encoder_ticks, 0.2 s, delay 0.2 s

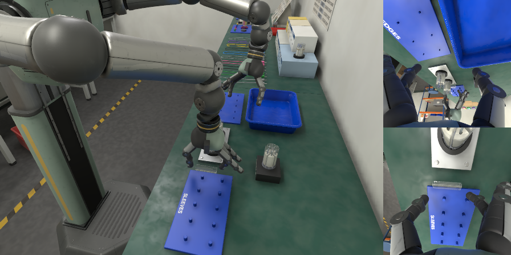R joints 96 26 -114 88 -68 10 144, 561 -137 49, -4 5 -100, 99 15 -3, 77, tips 0 -48 145, 23 98 133, 0 47 147, -23 101 131. L joints 97 25 -115 55 -72 39 -80, 643 203 106, -15 -34 -93, 92 -39 0, 105, tips 0 62 145, 23 -102 129, 0 -61 147, -23 -102 129. Torso joints 717. Base. Camera 664 -664 568, -21 79 -58, 97 24 -3
3146,2340,755,3045,1279,2160,3682,77,0,-48,145,23,98,133,0,47,147,-23,101,131,3150,2334,740,2671,1234,2494,1134,105,0,62,145,23,-102,129,0,-61,147,-23,-102,129,717,0,0,2048

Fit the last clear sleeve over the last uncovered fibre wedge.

3130,2345,777,3069,1288,2119,3771,77,0,-49,145,23,102,129,0,46,147,-23,103,129,3150,2333,739,2670,1235,2495,1134,106,0,63,145,23,-102,129,0,-61,147,-23,-102,129,717,0,0,2048
